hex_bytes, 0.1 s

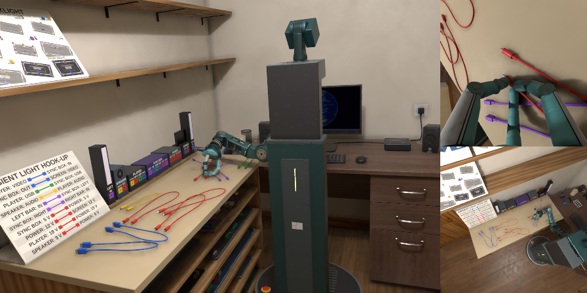R -116 590 1766, -26 80 -54, 34 60 72, 7, tips 0 -18 153, 8 4 149, -8 4 149. Base. Camera 1426, -2 25 97, 100 9 0

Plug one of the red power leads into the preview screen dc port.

8007B87A0800800800FFF800800800800800800800800800800800800
